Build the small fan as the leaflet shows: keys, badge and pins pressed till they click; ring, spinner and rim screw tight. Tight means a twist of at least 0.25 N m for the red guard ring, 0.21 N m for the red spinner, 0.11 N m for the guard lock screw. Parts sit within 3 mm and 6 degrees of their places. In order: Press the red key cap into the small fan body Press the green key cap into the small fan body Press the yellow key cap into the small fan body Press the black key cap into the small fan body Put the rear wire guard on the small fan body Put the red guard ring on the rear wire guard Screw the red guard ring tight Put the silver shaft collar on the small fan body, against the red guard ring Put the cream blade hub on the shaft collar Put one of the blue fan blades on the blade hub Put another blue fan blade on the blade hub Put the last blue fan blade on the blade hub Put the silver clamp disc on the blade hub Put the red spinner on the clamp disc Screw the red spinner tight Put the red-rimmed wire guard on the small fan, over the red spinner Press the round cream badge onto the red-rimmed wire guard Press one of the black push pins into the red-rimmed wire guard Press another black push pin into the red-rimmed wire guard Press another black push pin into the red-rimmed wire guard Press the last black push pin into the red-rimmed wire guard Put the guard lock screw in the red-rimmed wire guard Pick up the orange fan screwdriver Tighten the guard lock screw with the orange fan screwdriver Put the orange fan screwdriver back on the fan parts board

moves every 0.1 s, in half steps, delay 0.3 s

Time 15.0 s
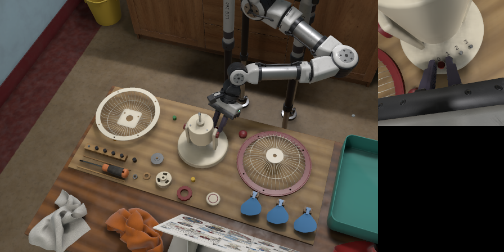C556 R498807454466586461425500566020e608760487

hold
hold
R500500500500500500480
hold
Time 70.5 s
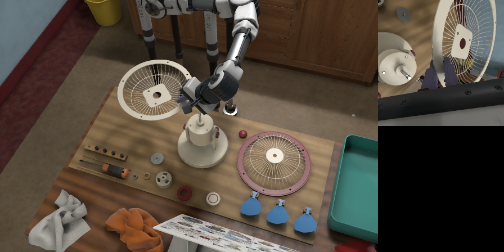C556 R480753447437574525431433527013e531716522

R585506501500450500500e521516572
R568514501500460500500e517528553
R555522501500468500500e513528541
R532534499499480502500e509526529
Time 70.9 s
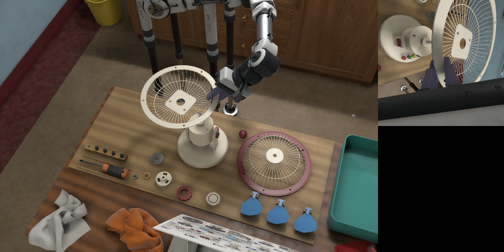C556 R500753448432573500427432499013e537721539

R513542500e506524513
R502548501e504526506
R502548501e503522503
R500540500e503520499
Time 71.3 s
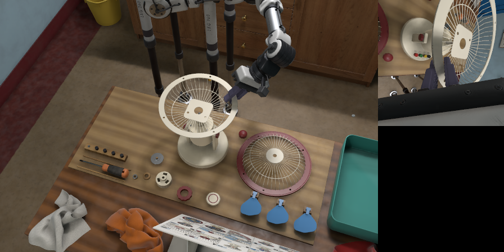C556 R509759448433573486429432484013e539726546

R500530500
R500516500
R500506500
R500500500
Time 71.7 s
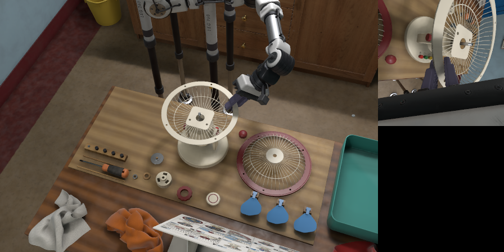C556 R510768448433573486428432484013e540730546

hold
hold
R500498500498498499500
R498500499
R498502499498500499500
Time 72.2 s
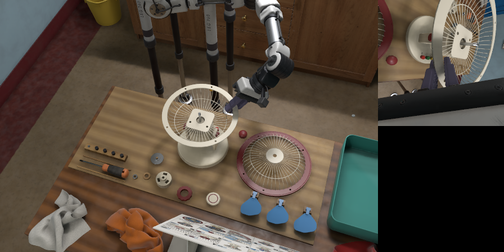C556 R510770448434573486428432484013e540731546

R500506500
R500508500
R500508500
R500508500
